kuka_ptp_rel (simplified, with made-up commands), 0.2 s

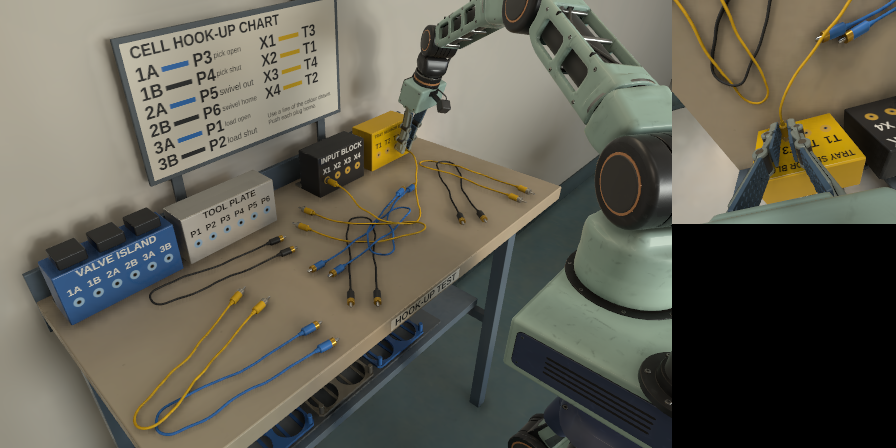R joints 37 64 12 54 -1 48 -33, 676 -344 56, 30 1 -95, -1 100 1, 13. Torso joints 413. Base. Camera -90 613 620, 61 -56 -55, -69 -72 -4

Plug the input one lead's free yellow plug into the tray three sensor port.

PTP_REL {A1 -0.25, A2 0.43, A3 -0.05, A4 -0.83, A5 -0.03, A6 0.37, A7 0.15}
GRIP(0.0)
